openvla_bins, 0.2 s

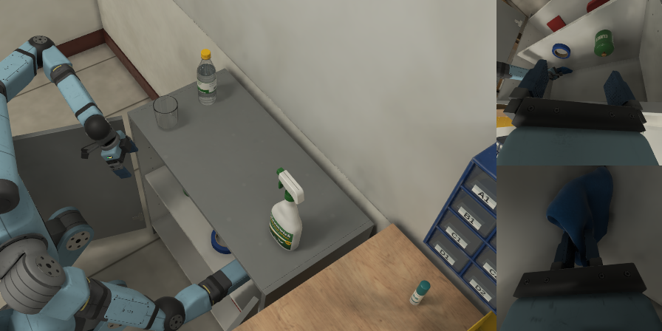R 155 290 1918, 51 6 86, 55 -79 -27, 20. L -390 -12 1767, 37 59 72, 8 -79 60, 94. Camera 2178, 4 -60 -80

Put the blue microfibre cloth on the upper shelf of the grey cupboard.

124 129 123 128 128 128 86 128 128 128 128 128 128 255
